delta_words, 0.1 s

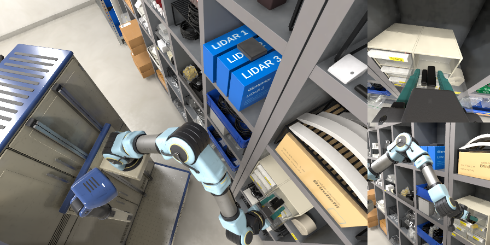R 268 913 121, 72 53 44, 52 0 -85, 44. Camera 1927, -10 87 49, 99 12 0

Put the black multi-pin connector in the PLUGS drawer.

R right 0 open 5
